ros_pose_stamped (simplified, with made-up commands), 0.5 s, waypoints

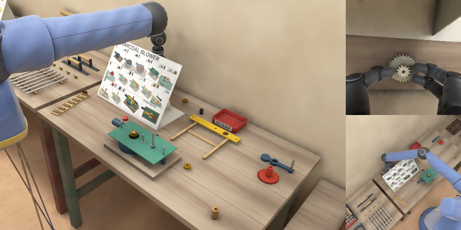R 911 146 17, -1 5 -100, -12 99 5, 40, tips 0 -32 159, 15 31 160, -15 31 160. Base. Camera -59 -1086 889, 55 62 -56, 76 -65 4
pose: {position: {x: 0.9108, y: 0.1456, z: 0.0174}, orientation: {x: 0.061, y: -0.998, z: -0.023, w: 0.003}}
gripper: {position: 0.0401}
thumb: {thumb_x: 0.0000, thumb_y: -0.0317, thumb_z: 0.1589}
index: {index_x: 0.0152, index_y: 0.0309, index_z: 0.1599}
middle: {middle_x: -0.0152, middle_y: 0.0309, middle_z: 0.1599}
base: {forward: 0.0000, left: 0.0000, turn_left: 0.000}

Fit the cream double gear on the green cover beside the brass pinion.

pose: {position: {x: 0.9115, y: 0.1450, z: 0.0129}, orientation: {x: 0.061, y: -0.998, z: -0.023, w: 0.003}}
gripper: {position: 0.0404}
thumb: {thumb_x: 0.0000, thumb_y: -0.0319, thumb_z: 0.1590}
index: {index_x: 0.0152, index_y: 0.0314, index_z: 0.1602}
middle: {middle_x: -0.0152, middle_y: 0.0314, middle_z: 0.1601}
